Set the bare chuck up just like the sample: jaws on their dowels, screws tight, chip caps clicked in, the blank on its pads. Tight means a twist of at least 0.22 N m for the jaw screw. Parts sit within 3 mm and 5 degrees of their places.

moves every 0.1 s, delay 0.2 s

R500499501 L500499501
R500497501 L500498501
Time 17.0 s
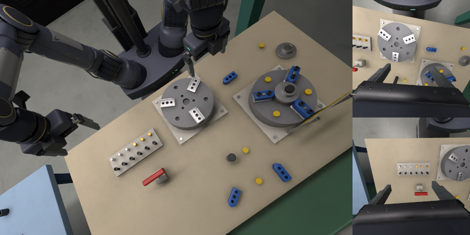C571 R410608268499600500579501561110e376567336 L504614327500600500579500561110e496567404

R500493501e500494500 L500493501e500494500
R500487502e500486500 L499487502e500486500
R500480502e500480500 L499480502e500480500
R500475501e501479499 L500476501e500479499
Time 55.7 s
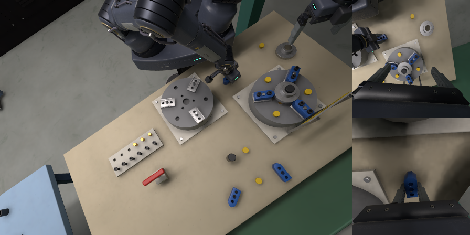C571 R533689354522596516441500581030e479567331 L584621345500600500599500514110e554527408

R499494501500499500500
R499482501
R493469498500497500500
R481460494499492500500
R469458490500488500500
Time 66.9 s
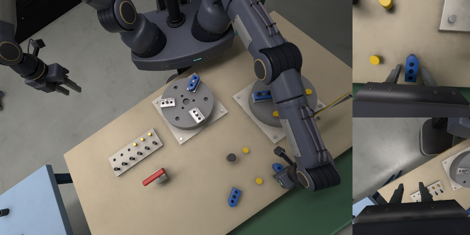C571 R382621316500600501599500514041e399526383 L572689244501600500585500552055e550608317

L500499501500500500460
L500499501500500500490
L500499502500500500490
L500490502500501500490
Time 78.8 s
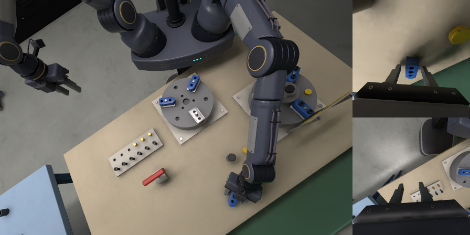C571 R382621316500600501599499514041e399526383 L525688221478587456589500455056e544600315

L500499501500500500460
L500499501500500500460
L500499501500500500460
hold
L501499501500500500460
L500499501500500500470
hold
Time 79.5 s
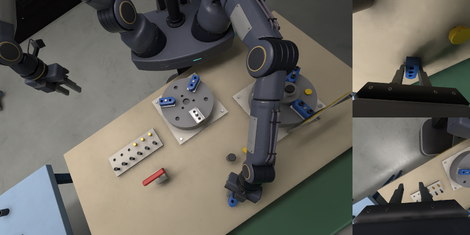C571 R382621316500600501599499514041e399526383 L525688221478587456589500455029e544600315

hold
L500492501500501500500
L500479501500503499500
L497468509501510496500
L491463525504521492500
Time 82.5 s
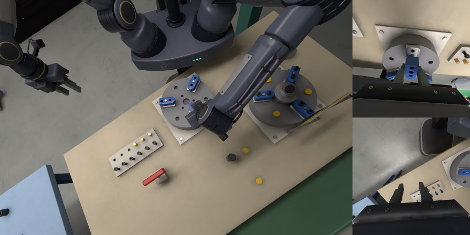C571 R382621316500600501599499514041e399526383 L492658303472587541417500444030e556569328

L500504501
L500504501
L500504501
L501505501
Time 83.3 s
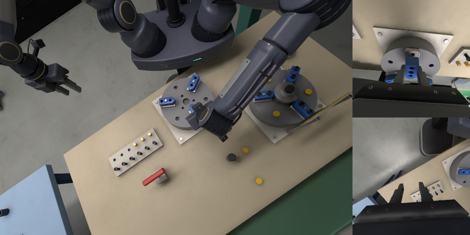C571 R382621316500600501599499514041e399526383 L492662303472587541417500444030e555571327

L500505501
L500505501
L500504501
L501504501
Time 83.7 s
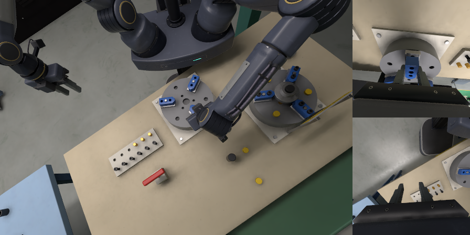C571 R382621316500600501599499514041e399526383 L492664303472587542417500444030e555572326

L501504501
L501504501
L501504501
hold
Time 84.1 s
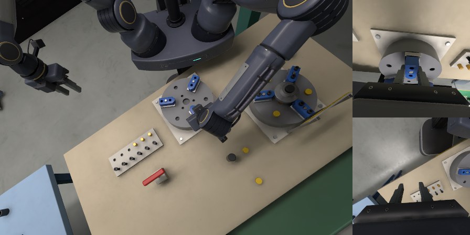C571 R382621316500600501599499514041e399526383 L492666303472587541417500444030e555573326

hold
L501502501
L501500501
L501498501
L500498501
L500498500
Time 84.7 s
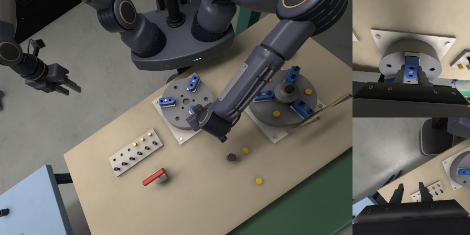C571 R381621316500600501599499514041e399526383 L492666303472587542417500444030e555573326

L500500500
L500502501
L500502501
L501502501
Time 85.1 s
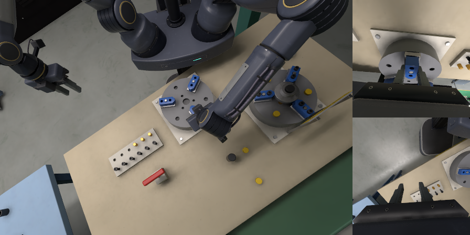C571 R382621316500600501599499514041e399526383 L491666303472587542417500444030e555573325

hold
hold
L501501501500500499511
hold
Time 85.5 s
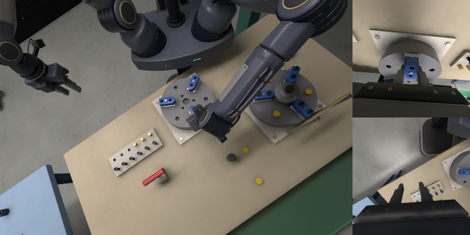C571 R381621316500600501599499514041e399526383 L491667303472587541417500444030e555574325

hold
L501501501500500500500
L500499501
L500490501
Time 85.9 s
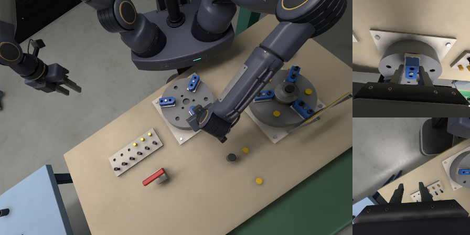C571 R382621316500600501599499514041e399526383 L492667303473587542417501444041e555574325

L500478501
L495470498500494496500
L487469493500485490493
L473482486499475484500
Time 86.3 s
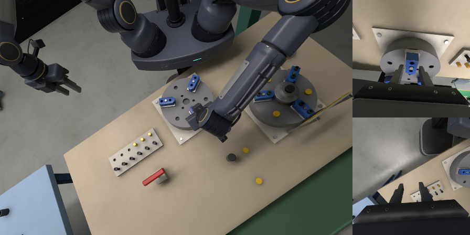C571 R382621316500600501599500514041e399526383 L491660303473587541419502442041e554569327

L460501479498467481500
L453514474497463480500
L450517472496461481500
L451516473495460483500
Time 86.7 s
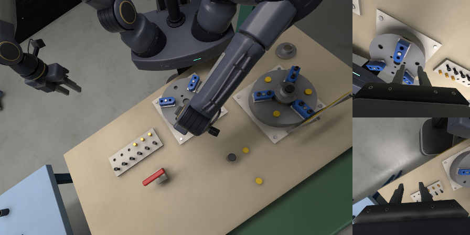C571 R382621316500600501599500514041e399526383 L479657296480593531447516417034e542564327

L452516473494460485500
L452516473492460486500
L452517473491459487500
L460523478491462490500
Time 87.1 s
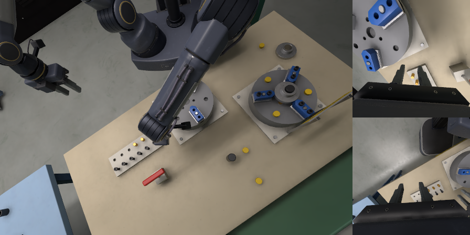C571 R381621316500600501599500514041e399526383 L455665283491599513512514402034e508568324

L474531486492469493500
L488533493494480496500
L497526498497491499500
L501515499
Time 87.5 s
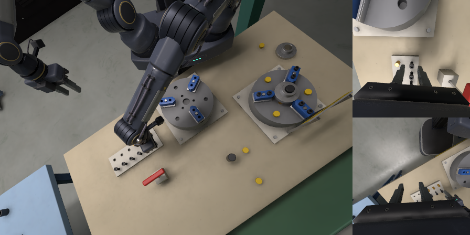C571 R381621316500600501599499514041e399526383 L442676276500600501554501416034e489580326

hold
hold
hold
L501499501500500500466
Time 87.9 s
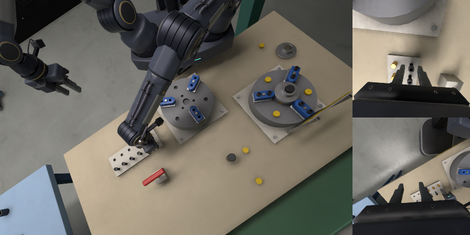C571 R381621316500600501599499514041e399526383 L442680276500600500556500417034e489582326

hold
hold
hold
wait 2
L501496502
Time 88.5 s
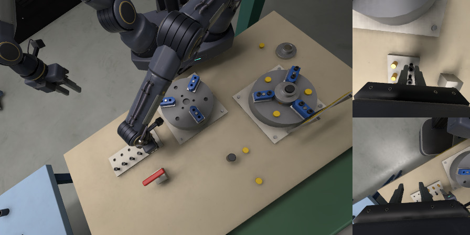C571 R381621316500600501599499514041e399526383 L442680276500600500556500417016e489582326

L501486502500498500500
L502475502500492500500
L507468505500476500500
L514469510500462499500
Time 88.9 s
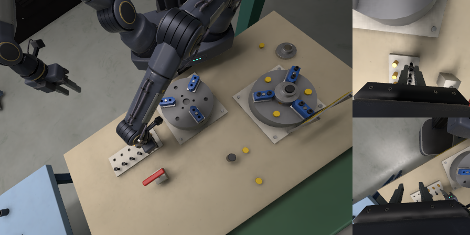C571 R381621316501600501599499514041e399526383 L443675276500600500560500420015e489579327

L521475514500455499500
L526481518500454500500
L528484519500453500500
L529484519500452500500
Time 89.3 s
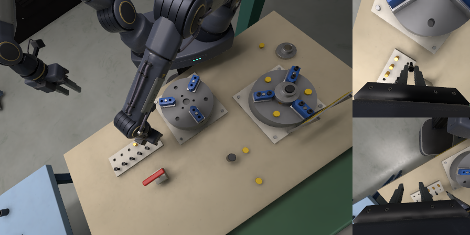C571 R381621316501600501599499514041e399526383 L450665281500600500594500467015e492564333

L528484519500453500500
L528484519500453500500
L528483519501452499500
L528484519501453499500
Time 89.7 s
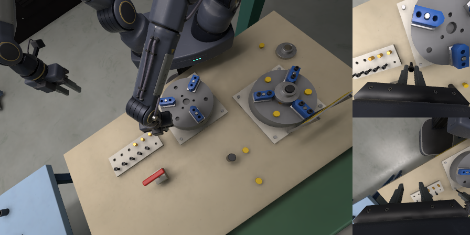C571 R381621316501600501599499514041e399526383 L462658288500600500594500535015e495552341

L528484519500453500500
L528484520500452500500
L527484519500454500500
L528484519500453499500
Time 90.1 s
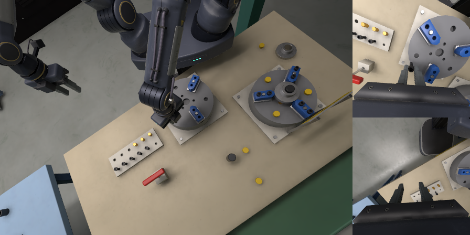C571 R381621316501600501599499514041e399526383 L473652296500600500550500586015e496542351

L528484519500453499500
L527488518500454500500
L524498516500455500500
L519508513500460500500
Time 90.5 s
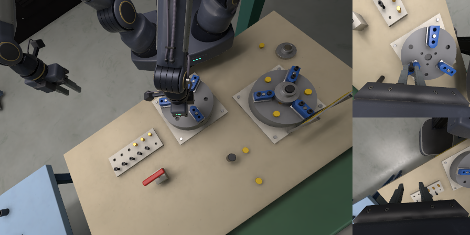C571 R381621316501600501599499514041e399526383 L484646303500600500485500599015e497536361

L510514508500475499500
L504514504500489499500
L501508501
hold
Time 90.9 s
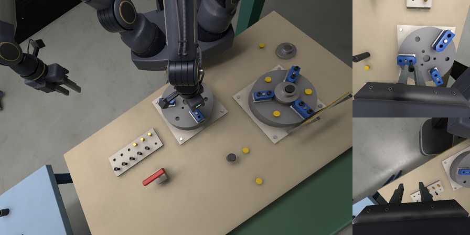C571 R381621316501600501599499514041e399526383 L489651306500600500448500586015e494537362

hold
L501499502500500501500
hold
hold
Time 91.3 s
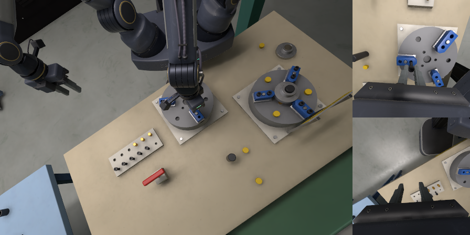C571 R381621316500600501599499514041e399526383 L489652306500600500448500585015e494537361

hold
L500500500
L500501500
L501503501
L501505501
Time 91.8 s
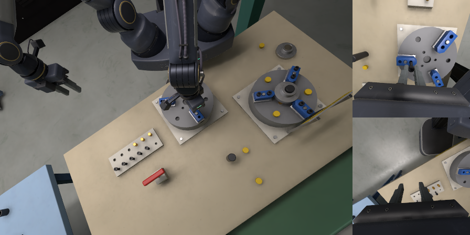C571 R381621316500600501599499514041e399526383 L489652306500600501448499585015e494537361

L501505501
L500505501
L501505501
L501505501
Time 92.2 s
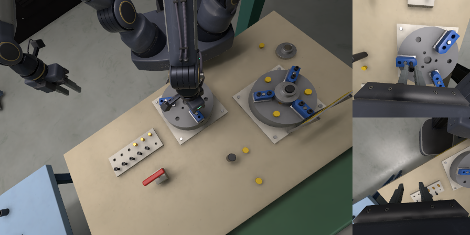C571 R381621316500600501599499514041e399526383 L489654306500600500448499585015e493538359

L501505501
L501505501
L501505501
L501505501
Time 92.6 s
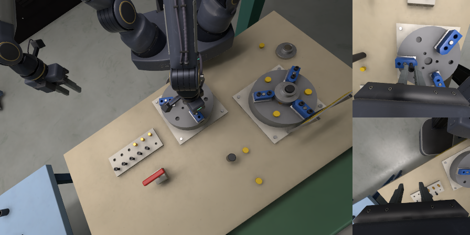C571 R381621316500600501599499514041e399526383 L489657306500600501448499585015e493540358

L500505502
L500505502
L501504501
L501504500
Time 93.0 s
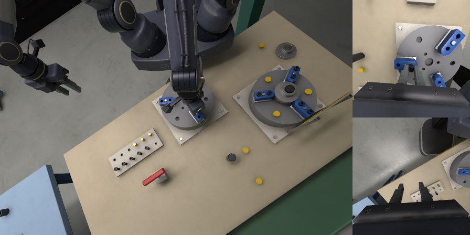C571 R381621316500600501599499514041e399526383 L489659306500600501448499585015e492541357

L501505501
L501505501
L501499501
hold
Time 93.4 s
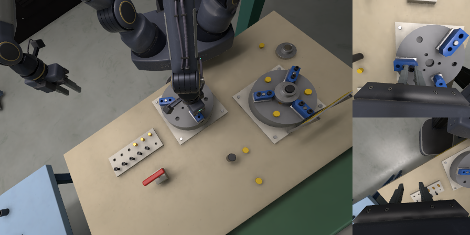C571 R381621316500600501599499514041e399526383 L489661306500600500448500585015e492541356

hold
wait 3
L501499501500504500500
L501499501500525500500
L501500501500548500500
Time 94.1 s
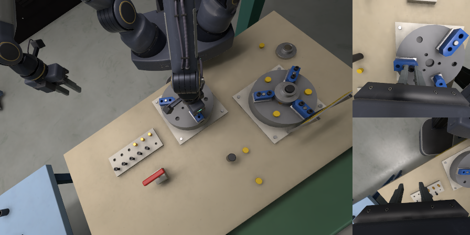C571 R381621316500600501599499514041e399526383 L489660306500600500448500586015e492541356

L501500501500560500500
L501500501500561500500
L501500501500562500500
L501500501500561501500
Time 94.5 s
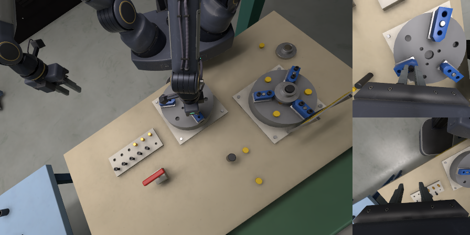C571 R381621316501600501599499514041e399526383 L489661306500600500513500599015e501540352

L501500501500561501500
L501500501500562500500
L501500500500563500500
L500500500500562500500
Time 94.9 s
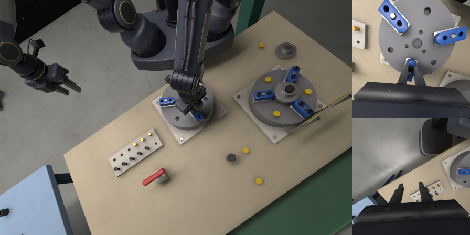C571 R381621316501600501599499514041e399526383 L489661306500600500585500552015e511539348

L500500500500562500500
L500500500500562500500
L500500500500561501500
L500500500500561501500
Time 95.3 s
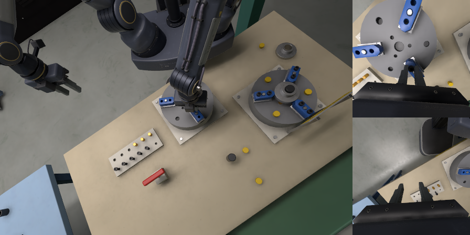C571 R382621316501600501599499514041e399526383 L490661306501600500597499477015e519541345

L500500500500562501500
L499500501500561500500
L499500501500562500500
L499500501500562501500
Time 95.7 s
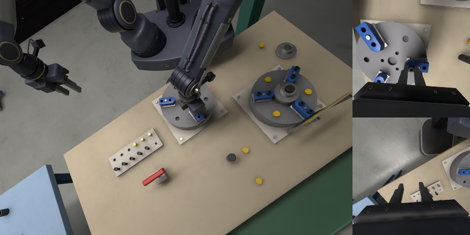C571 R382621316501600501599499514041e399526383 L490661306500600500543500410015e528544341

L499500501500563501500
L499500501500562501500
L499501501500561501500
L499501501500561501500
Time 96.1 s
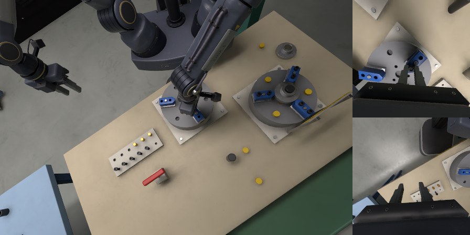C571 R382621316500600501599499514041e399526383 L490661306500600500447500416015e538549337

L499501501500562501500
L499501501500562501500
L500501502500561501500
L500501502500558500510
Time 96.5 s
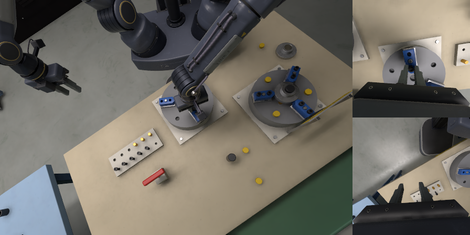C571 R382621316500600501599499514041e399526383 L490661306500600500401500488015e545555334

L500501502500540500509
L500501501501518500500
hold
hold
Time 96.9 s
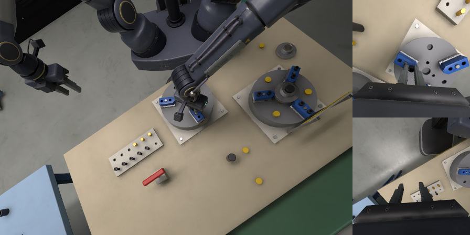C571 R382621316500600501599499514041e399526383 L489661306500600500414500552020e549558332

hold
hold
hold
L500499502500475500500
L500499502499450500500
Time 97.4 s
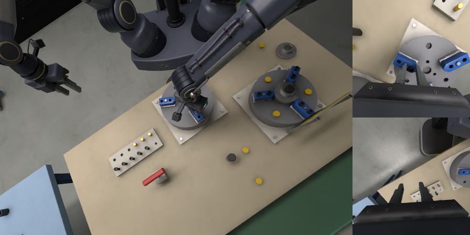C571 R381621316500600501599499514041e399526383 L489661306500600501416500555024e549559332

L501499501499439500500
L501499501500438500500
L501499501500439500500
L500500501500438500500
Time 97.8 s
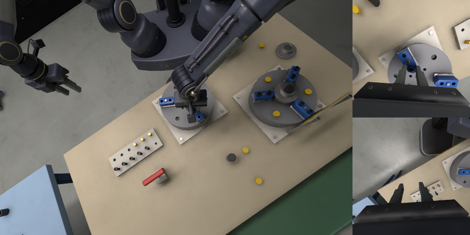C571 R381621316500600501599499514041e399526383 L489661306500600500402500479024e543553334

L500500501500438500500
L501499501500439500500
L501499501500437500500
L501499501500439500500
